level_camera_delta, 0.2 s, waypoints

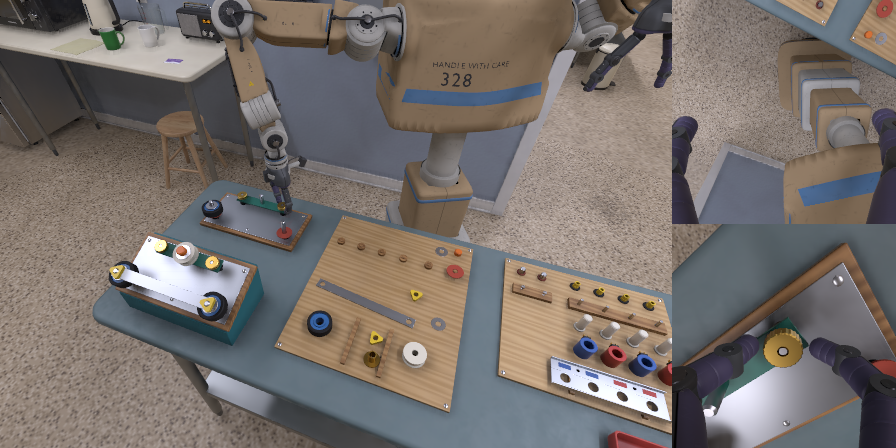R -155 721 793, 0 100 0, 51 0 -86, 37, tips 0 -27 146, 0 27 147. L 574 312 702, 0 100 0, -99 0 -11, 126, tips 0 75 146, 0 -74 147. Base. Camera 1653, 0 71 70, 100 0 0

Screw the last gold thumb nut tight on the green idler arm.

R500500501500451500499t500500500i500500500 L500500500 B500500500
